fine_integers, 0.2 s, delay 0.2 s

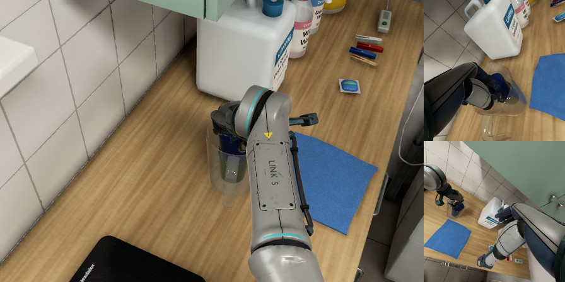R 480 -138 431, 0 0 -100, 99 12 0, 93, tips 15 -10 122, 21 103 119, 4 105 123, -13 105 119, -28 101 98. L 648 68 126, 2 -4 -100, -87 49 -3, 1, tips 15 -40 122, 23 -55 121, 6 -56 123, -8 -28 65, -17 -31 56. Camera 285 568 812, 44 -50 -74, -73 -68 3
47969,-13764,43116,20852,23490,3,9310,1482,-971,12204,2128,10338,11907,394,10490,12291,-1256,10535,11947,-2838,10149,9843,64784,6806,12574,15835,-27100,649,74,1488,-3970,12170,2312,-5523,12127,605,-5563,12264,-797,-2832,6450,-1715,-3129,5649

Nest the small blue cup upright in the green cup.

47945,-13752,43124,20851,23496,6,9310,1481,-970,12204,2128,10337,11907,393,10490,12291,-1256,10535,11947,-2838,10148,9843,64951,6789,11569,15736,-26930,-478,0,1610,-4831,11815,2294,-5241,12034,575,-5139,12071,-810,-2834,6328,-1661,-3116,5769
